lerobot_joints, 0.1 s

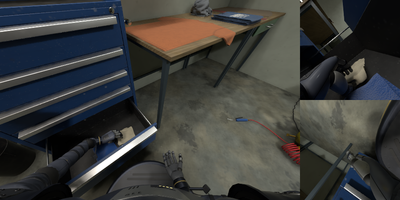R joints -1 44 -88 116 -73 -73 -80, 291 -125 390, 93 21 29, 29 0 -96, 0, tips 64 96 80, 24 80 104, 4 85 111, -13 77 104, -32 99 105. L joints 12 34 -40 44 -35 58 49, 429 249 189, 25 -47 -85, -40 75 -53, 29, tips 15 -25 124, 21 -69 125, 4 -69 125, -12 -69 122, -27 -72 109. Torso joints 299. Base. Head 0 49. Camera 128 0 1008, 66 0 -75, 0 -100 0
{"right_j1.pos": -0.6, "right_j2.pos": 44.0, "right_j3.pos": -88.4, "right_j4.pos": 116.0, "right_j5.pos": -72.9, "right_j6.pos": -73.3, "right_j7.pos": -80.2, "right_grip.pos": 0, "right_thumb_x.pos": 64.3, "right_thumb_y.pos": 95.9, "right_thumb_z.pos": 79.5, "right_index_x.pos": 23.7, "right_index_y.pos": 80.1, "right_index_z.pos": 103.5, "right_middle_x.pos": 4.4, "right_middle_y.pos": 84.6, "right_middle_z.pos": 110.7, "right_ring_x.pos": -13.3, "right_ring_y.pos": 76.6, "right_ring_z.pos": 103.6, "right_little_x.pos": -32.1, "right_little_y.pos": 98.8, "right_little_z.pos": 105.2, "left_j1.pos": 12.4, "left_j2.pos": 34.3, "left_j3.pos": -40.5, "left_j4.pos": 44.0, "left_j5.pos": -34.7, "left_j6.pos": 57.6, "left_j7.pos": 48.8, "left_grip.pos": 30, "left_thumb_x.pos": 14.8, "left_thumb_y.pos": -25.0, "left_thumb_z.pos": 124.2, "left_index_x.pos": 21.3, "left_index_y.pos": -68.6, "left_index_z.pos": 125.1, "left_middle_x.pos": 4.1, "left_middle_y.pos": -68.8, "left_middle_z.pos": 125.4, "left_ring_x.pos": -12.1, "left_ring_y.pos": -69.2, "left_ring_z.pos": 121.6, "left_little_x.pos": -27.3, "left_little_y.pos": -71.5, "left_little_z.pos": 108.8, "t1.pos": 298.9, "forward.pos": 0.0, "left.pos": 0.0, "turn_left.pos": 0.0, "pan.pos": 0.1, "tilt.pos": 48.6}

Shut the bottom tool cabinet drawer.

{"right_j1.pos": -0.6, "right_j2.pos": 44.0, "right_j3.pos": -88.4, "right_j4.pos": 116.0, "right_j5.pos": -73.0, "right_j6.pos": -73.3, "right_j7.pos": -80.2, "right_grip.pos": 0, "right_thumb_x.pos": 64.6, "right_thumb_y.pos": 95.7, "right_thumb_z.pos": 79.7, "right_index_x.pos": 23.9, "right_index_y.pos": 80.6, "right_index_z.pos": 103.2, "right_middle_x.pos": 4.4, "right_middle_y.pos": 84.8, "right_middle_z.pos": 111.3, "right_ring_x.pos": -13.4, "right_ring_y.pos": 76.5, "right_ring_z.pos": 103.6, "right_little_x.pos": -32.2, "right_little_y.pos": 98.7, "right_little_z.pos": 105.2, "left_j1.pos": 12.1, "left_j2.pos": 34.9, "left_j3.pos": -40.4, "left_j4.pos": 44.9, "left_j5.pos": -34.6, "left_j6.pos": 57.5, "left_j7.pos": 49.1, "left_grip.pos": 30, "left_thumb_x.pos": 14.7, "left_thumb_y.pos": -24.7, "left_thumb_z.pos": 124.2, "left_index_x.pos": 21.3, "left_index_y.pos": -68.5, "left_index_z.pos": 125.1, "left_middle_x.pos": 4.2, "left_middle_y.pos": -68.7, "left_middle_z.pos": 125.3, "left_ring_x.pos": -12.1, "left_ring_y.pos": -69.3, "left_ring_z.pos": 121.6, "left_little_x.pos": -27.2, "left_little_y.pos": -71.7, "left_little_z.pos": 108.8, "t1.pos": 299.0, "forward.pos": 0.0, "left.pos": 0.0, "turn_left.pos": 0.0, "pan.pos": 0.1, "tilt.pos": 48.6}
